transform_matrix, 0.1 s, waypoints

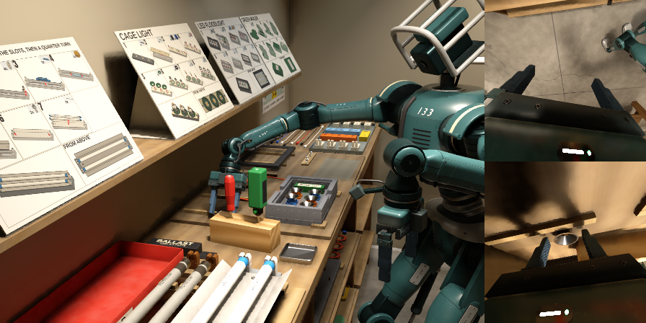R 649 -179 38, 26 44 -86, -87 49 -1, 62. L 406 517 183, -1 0 -100, -75 -66 0, 110. Base. Camera 854 1396 675, -16 -94 -29, -98 18 -2
right matrix: -0.415 -0.872 0.259 0.649 -0.750 0.489 0.445 -0.179 -0.514 -0.010 -0.857 0.038; gripper: 0.062
left matrix: 0.661 -0.750 -0.006 0.406 -0.750 -0.661 0.002 0.517 -0.006 0.003 -1.000 0.183; gripper: 0.110
base: 0.000 0.000 0.000

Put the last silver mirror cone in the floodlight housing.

right matrix: -0.412 -0.872 0.264 0.649 -0.750 0.489 0.445 -0.179 -0.517 -0.014 -0.856 0.036; gripper: 0.012
